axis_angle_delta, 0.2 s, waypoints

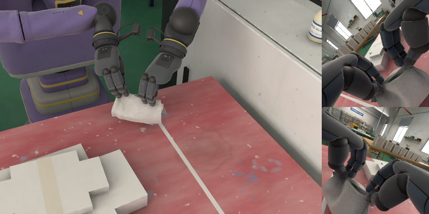R 624 41 903, 41 13 -90, 80 -53 29, 0, tips 18 27 105, 26 38 105, 7 38 105. L 675 94 902, 13 -20 -97, -62 74 -24, 0, tips 17 -30 106, 26 -43 106, 7 -43 106. Camera 1275 -193 1451, -67 36 -65, 44 90 4

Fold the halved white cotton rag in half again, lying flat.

right position: -0.2 0.1 1.4; rotation: -0.58 -0.81 0.00 4.1; thumb: 0.0 1.4 -0.5; index: 0.0 -0.8 -0.5; middle: 0.0 -0.3 -0.2
left position: -0.1 0.3 1.2; rotation: -0.76 -0.64 -0.11 4.3; thumb: 0.4 -3.4 -1.8; index: 0.0 2.1 -1.4; middle: 0.0 1.2 -0.7
